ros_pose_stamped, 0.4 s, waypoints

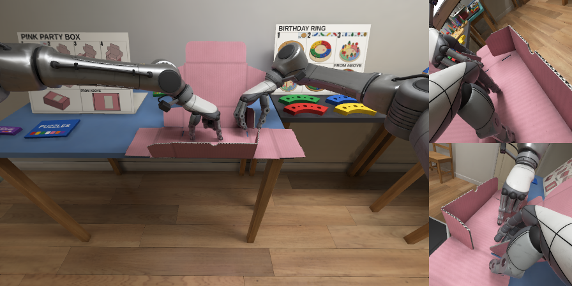R 639 -126 845, -35 2 -94, -4 100 4, 35, tips 14 25 134, 25 74 136, 6 77 136, -11 75 132. L 608 24 818, 0 0 -100, -8 100 0, 53, tips 11 -3 135, 16 -96 138, 7 -48 69, -11 -46 62. Base. Head 0 41. Camera 138 -1 1206, 75 0 -66, 0 -100 0
right_pose: {position: {x: 0.6386, y: -0.1260, z: 0.8446}, orientation: {x: 0.025, y: -0.984, z: -0.017, w: 0.176}}
right_gripper: {position: 0.0347}
right_thumb: {thumb_x: 0.0143, thumb_y: 0.0246, thumb_z: 0.1343}
right_index: {index_x: 0.0248, index_y: 0.0740, index_z: 0.1356}
right_middle: {middle_x: 0.0064, middle_y: 0.0769, middle_z: 0.1356}
right_ring: {ring_x: -0.0115, ring_y: 0.0747, ring_z: 0.1316}
left_pose: {position: {x: 0.6077, y: 0.0237, z: 0.8181}, orientation: {x: -0.038, y: 0.999, z: 0.001, w: 0.002}}
left_gripper: {position: 0.0526}
left_thumb: {thumb_x: 0.0107, thumb_y: -0.0033, thumb_z: 0.1352}
left_index: {index_x: 0.0159, index_y: -0.0964, index_z: 0.1380}
left_middle: {middle_x: 0.0069, middle_y: -0.0479, middle_z: 0.0692}
left_ring: {ring_x: -0.0111, ring_y: -0.0456, ring_z: 0.0617}
base: {forward: 0.0000, left: 0.0000, turn_left: 0.000}
head: {pan: -0.001, tilt: 0.720}

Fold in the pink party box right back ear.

right_pose: {position: {x: 0.6392, y: -0.1260, z: 0.8443}, orientation: {x: 0.025, y: -0.984, z: -0.017, w: 0.176}}
right_gripper: {position: 0.0182}
right_thumb: {thumb_x: 0.0157, thumb_y: 0.0326, thumb_z: 0.1345}
right_index: {index_x: 0.0249, index_y: 0.0642, index_z: 0.1357}
right_middle: {middle_x: 0.0064, middle_y: 0.0677, middle_z: 0.1356}
right_ring: {ring_x: -0.0115, ring_y: 0.0650, ring_z: 0.1317}
left_pose: {position: {x: 0.6074, y: 0.0254, z: 0.8093}, orientation: {x: -0.038, y: 0.999, z: 0.002, w: -0.001}}
left_gripper: {position: 0.0510}
left_thumb: {thumb_x: 0.0098, thumb_y: -0.0034, thumb_z: 0.1352}
left_index: {index_x: 0.0169, index_y: -0.0982, index_z: 0.1370}
left_middle: {middle_x: 0.0068, middle_y: -0.0487, middle_z: 0.0687}
left_ring: {ring_x: -0.0110, ring_y: -0.0465, ring_z: 0.0611}
